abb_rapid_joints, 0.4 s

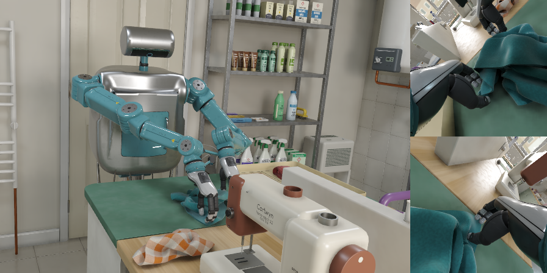R joints 81 -18 -70 16 40 -51 39, 681 32 881, 0 0 -100, 100 8 0, 38, tips 15 21 124, 21 74 126, 4 73 126. L joints 45 32 -43 106 24 -83 45, 546 183 883, 0 0 -100, -100 1 0, 38, tips 16 -20 124, 21 -74 126, 4 -73 125. Torso joints 300. Base. Camera 1829 -559 1417, -88 43 -21, 43 90 7
T_ROB_R: MoveAbsJ [81.2,-18.1,-70.2,16.2,39.8,-50.8,38.7], vmax, fine, tool0;
T_ROB_R: g_MoveTo 37.9;
T_ROB_R: Set_thumb [14.9,20.6,124.3];
T_ROB_R: Set_index [21.4,73.7,125.5];
T_ROB_R: Set_middle [3.9,73.3,125.5];
T_ROB_L: MoveAbsJ [45.5,32.5,-43.4,106.1,23.9,-83.4,44.6], vmax, fine, tool0;
T_ROB_L: g_MoveTo 38.4;
T_ROB_L: Set_thumb [15.6,-20.1,124.2];
T_ROB_L: Set_index [20.9,-73.6,125.8];
T_ROB_L: Set_middle [4.1,-73.4,125.5];
Set_torso [299.9];
Set_base [0.0,0.0,0.0];

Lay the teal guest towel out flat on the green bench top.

T_ROB_R: MoveAbsJ [81.9,-20.5,-69.7,11.4,40.3,-49.1,36.7], vmax, fine, tool0;
T_ROB_R: g_MoveTo 37.7;
T_ROB_R: Set_thumb [14.8,20.8,124.3];
T_ROB_R: Set_index [21.4,73.6,125.6];
T_ROB_R: Set_middle [3.9,73.3,125.6];
T_ROB_L: MoveAbsJ [45.3,32.6,-43.5,106.1,24.1,-82.9,44.3], vmax, fine, tool0;
T_ROB_L: Set_thumb [15.5,-20.1,125.0];
T_ROB_L: Set_index [20.9,-73.5,125.8];
Set_base [0.0,0.2,0.0];
